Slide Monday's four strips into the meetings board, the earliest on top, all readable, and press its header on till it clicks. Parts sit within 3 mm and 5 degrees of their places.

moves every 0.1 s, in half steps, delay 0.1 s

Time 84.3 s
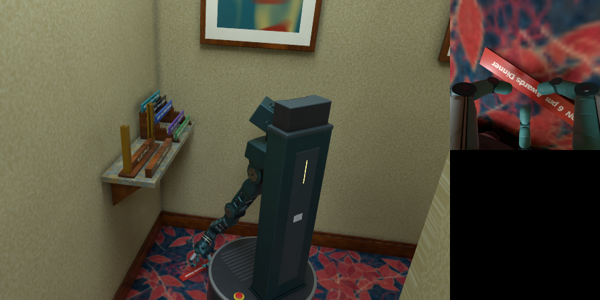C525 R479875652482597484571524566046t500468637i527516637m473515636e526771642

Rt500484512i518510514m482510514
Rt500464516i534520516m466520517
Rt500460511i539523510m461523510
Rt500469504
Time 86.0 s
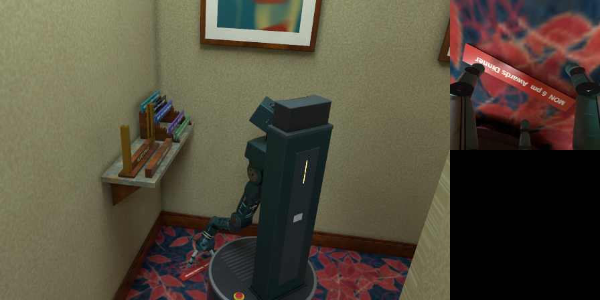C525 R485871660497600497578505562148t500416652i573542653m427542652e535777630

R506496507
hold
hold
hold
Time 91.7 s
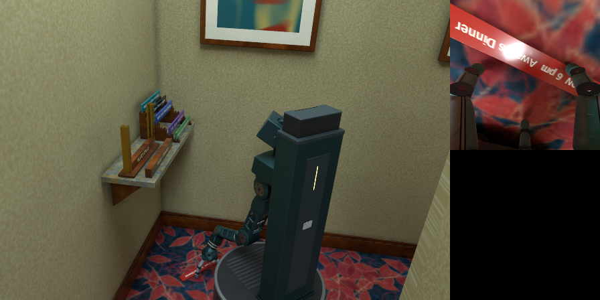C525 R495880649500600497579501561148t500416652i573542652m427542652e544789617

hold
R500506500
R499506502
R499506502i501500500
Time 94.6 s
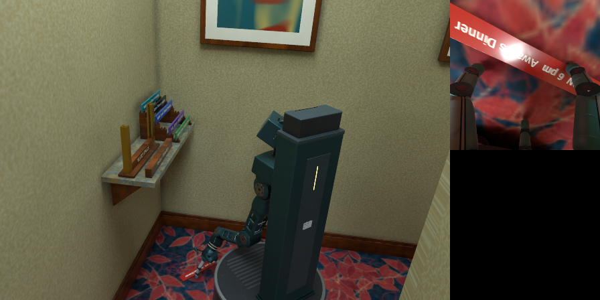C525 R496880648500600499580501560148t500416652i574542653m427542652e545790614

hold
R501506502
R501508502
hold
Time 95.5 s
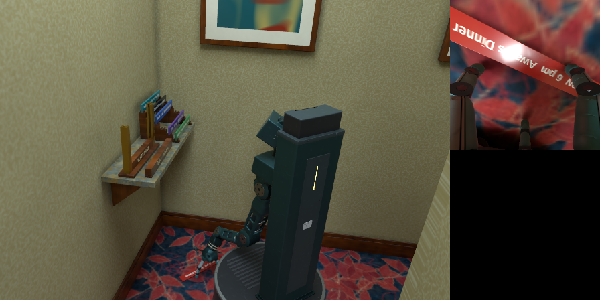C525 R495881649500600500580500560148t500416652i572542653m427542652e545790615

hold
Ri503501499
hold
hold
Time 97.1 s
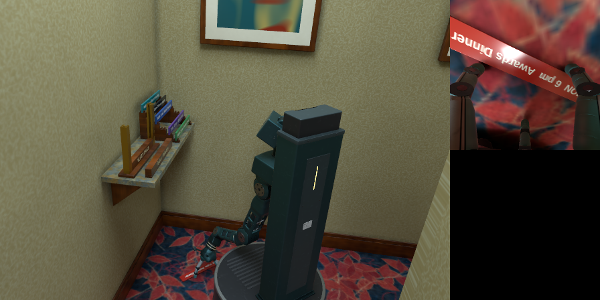C525 R494881649501600497582501557148t500416652i572542653m427542652e543789617

hold
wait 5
R500490500
R499482498
R504486493501504498500
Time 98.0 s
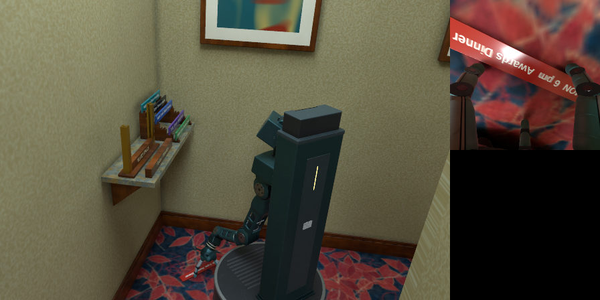C525 R494879649501600497582501557148t500416652i573542653m427542652e544789616

R507498486503504495500
R507506488503504495500
R506508490
R503510495
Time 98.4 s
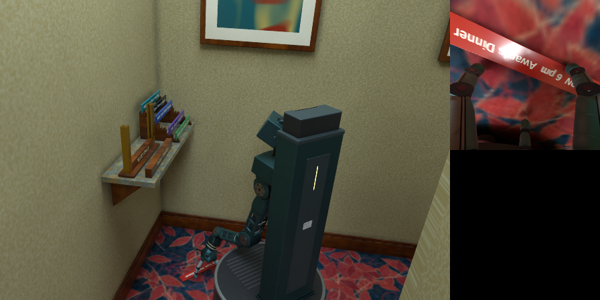C525 R495880647503600499584498554148t500416652i573542653m427542652e546790613

R501510498
R500508500
hold
hold
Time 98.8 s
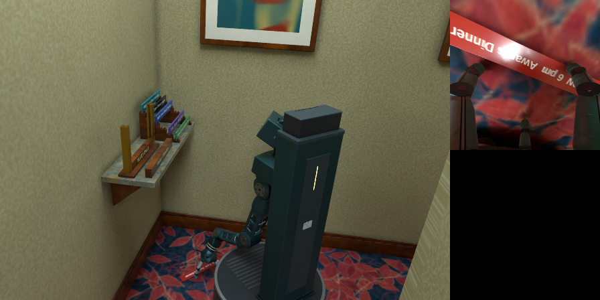C525 R495881647503600500584497554148t500416652i574543652m427542652e546790613

hold
R500504500i499499501
R501504502
R499504502
R499504502
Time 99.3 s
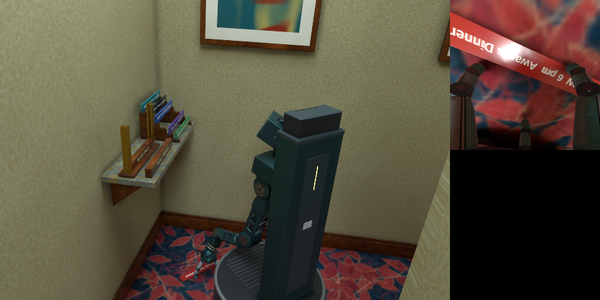C525 R495881647503600501584497554148t500416652i573542653m427542652e546790613

Ri499499500
hold
hold
R498506501496502499500
R496506501498502499500
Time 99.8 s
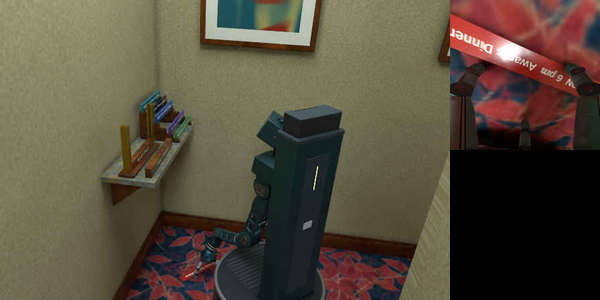C525 R495881648503600501584497553148t500416652i572542652m427542652e545790613

Ri500500501
R500504500496500499500
R500504500
hold
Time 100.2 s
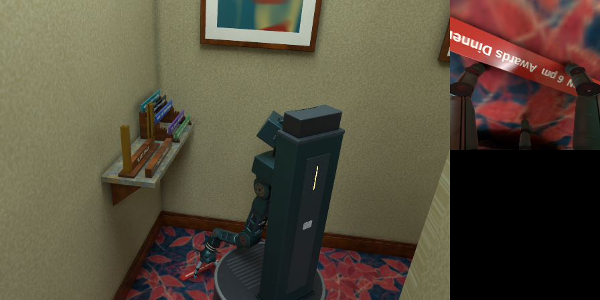C525 R494881648504600501585496552148t500416652i573542653m427542652e545790613

hold
hold
R500506500
R498506501
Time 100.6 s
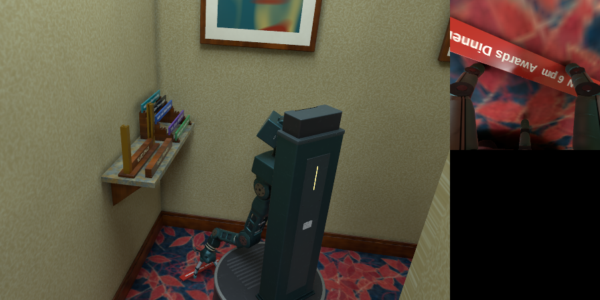C525 R494881648504600501585496553148t500416652i573542653m427542652e545790613

R498504501495498497500
hold
R501504498496500499500
Ri498499500
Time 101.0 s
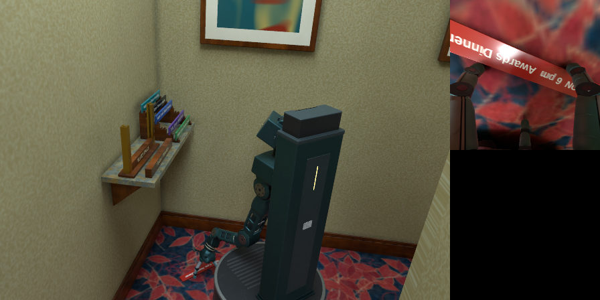C525 R494881648505600501585496553148t500416652i574543652m427542652e544790614

hold
hold
R502498499i497498501
R500486500e498484501
R500476500i497498502e499472502
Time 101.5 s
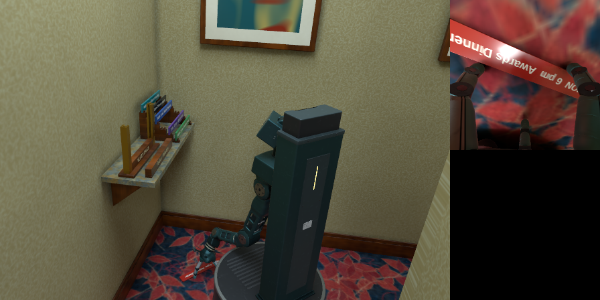C525 R494880648505600500585496553148t500416652i573542652m427542652e544789614

R498474501i499499501e497470503
R500486500i501500500e498484501
hold
hold
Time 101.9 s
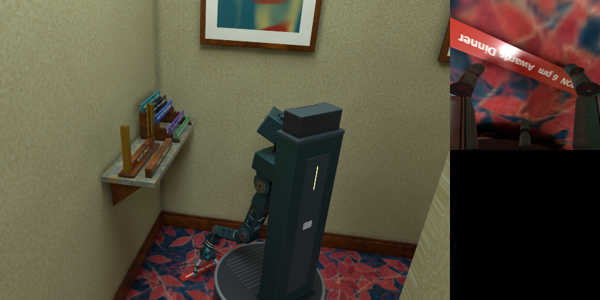C525 R494877648505600499585496553148t500416652i572542653m427542652e544785615

hold
Rt500496498i504502498m496502498
Rt500488493i511507493m489506493
Rt500484489i518510488m482510488
Rt500482487i518510487m482510487
Rt500487490i513507490m487507490
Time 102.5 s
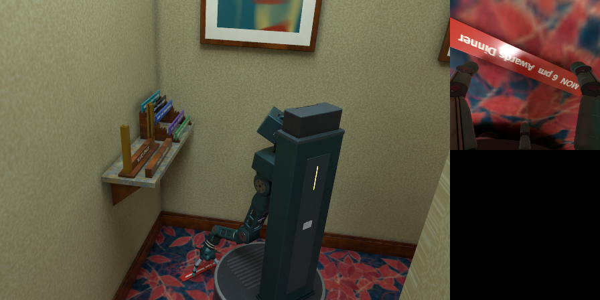C525 R494877648505600499585496553148t500403644i585549645m415549645e544785615

Rt500493495
Rt500497498
Rt500499498
B499500500
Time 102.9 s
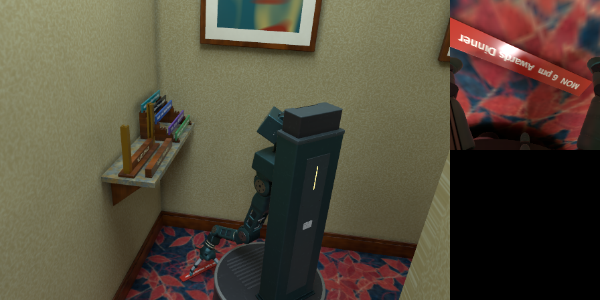C525 R494877648505600499585496553148t500392636i594554638m406554638e544785615

B491500500
B479500500
B471500501
B474500501
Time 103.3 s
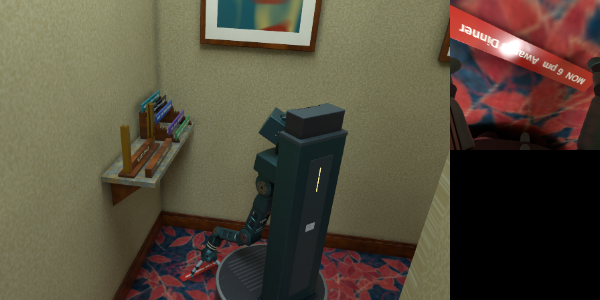C525 R498877642505600499585496553148t500392635i594554638m406554638e547785609

hold
hold
hold
hold
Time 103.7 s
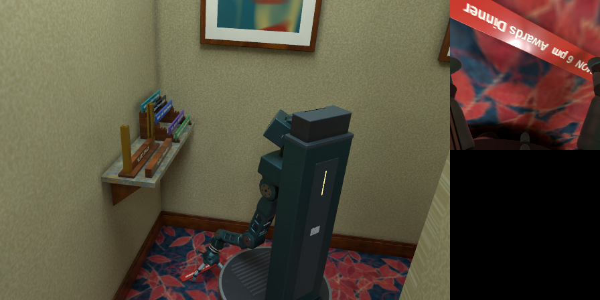C525 R499877639505600499585496553148t500392635i594554638m406554638e549785606

R496498501
R479498499497506503500
R463498500495512503500
R456496499495514503500
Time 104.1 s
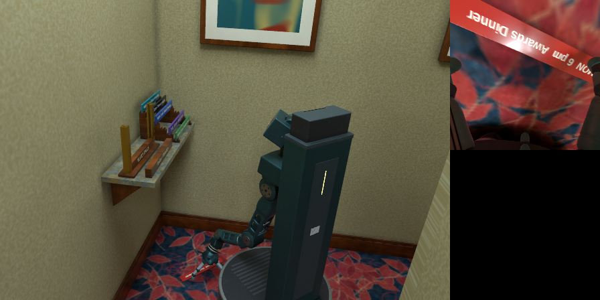C525 R495877639503600498587498550148t500392635i594554638m406554638e547784608

R463496500495510503500
R479498499497506503500
R492498500
R500500500
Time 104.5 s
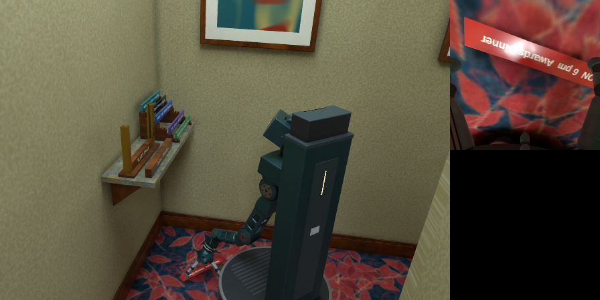C525 R490876639502600495589501545148t500392635i594554638m406554638e544783610

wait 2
R500500500
R500506500e499508498
R500516500e499516498
R500520500e499520498
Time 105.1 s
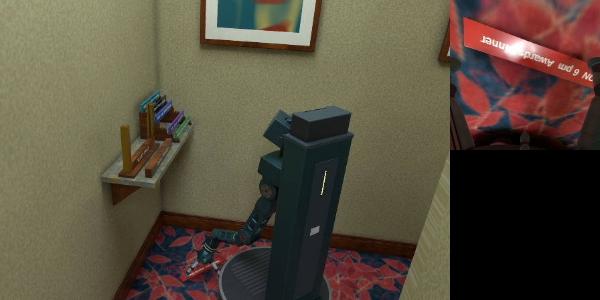C525 R490878639501600495589501545148t500392635i594554638m406554638e544784610

hold
hold
hold
hold
hold
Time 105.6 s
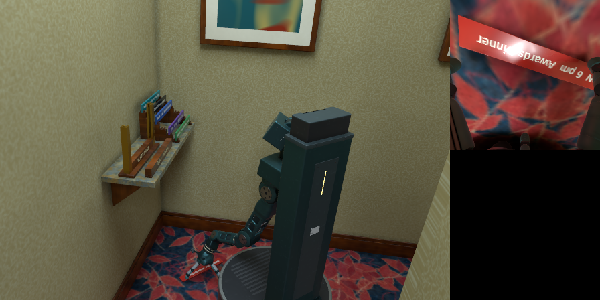C525 R490879639501600495589501545148t500392635i594554638m406554638e544786610

R506508500501500498500
R513518503
R513520503501500498500
R509518502
R504514501501500498500
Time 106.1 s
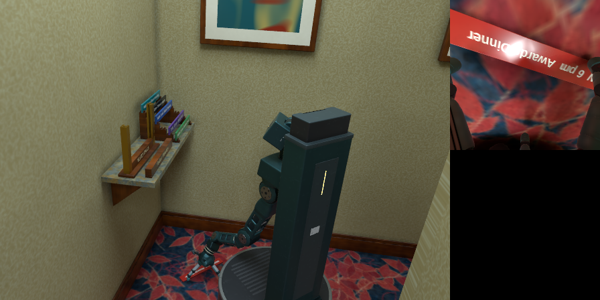C525 R492882639503600496589499545148t500392635i594554638m406554638e543785611

R502514499
R501514498
R503516497
R505514497
